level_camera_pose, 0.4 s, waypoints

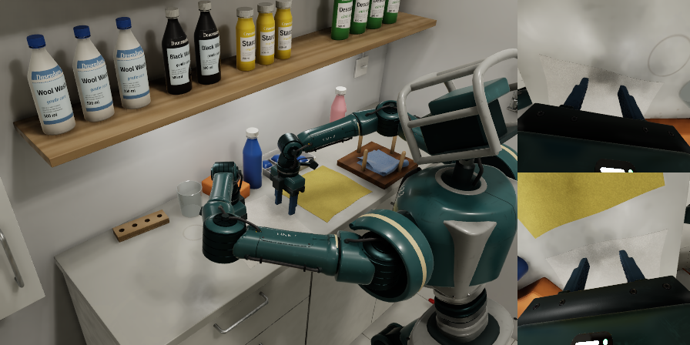R 82 878 1128, -4 100 -4, 59 -1 -81, 55. L -78 878 1005, 5 100 4, -60 0 80, 54. Base. Camera 916, 0 56 83, 100 0 0
R521719532496600496559499419055 L481720501505600504440500580054 B500500500

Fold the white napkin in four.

R520727532496600496559499419055 L481727501505600504439500579054
